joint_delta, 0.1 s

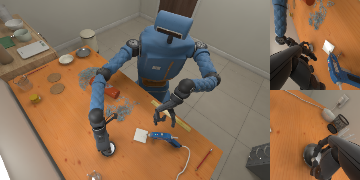R joints 104 40 -72 50 79 -68 -5, 782 -394 23, -10 -2 -99, 97 21 -10, 1, tips 16 34 108, 25 58 110, 6 44 65, -13 41 58. L joints 111 0 -65 66 68 -71 -59, 721 -96 171, 74 6 -67, 19 94 29, 46, tips 17 -4 123, 27 -88 125, 6 -44 74, -13 -40 66. Torso joints 125. Camera 958 -276 789, -59 5 -81, 1 100 5

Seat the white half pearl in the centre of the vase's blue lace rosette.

R493557493589505495536499t502507497i499493496m500501498r500500500 L500500500500500500500501t500500500i500500500m500500500r500500500
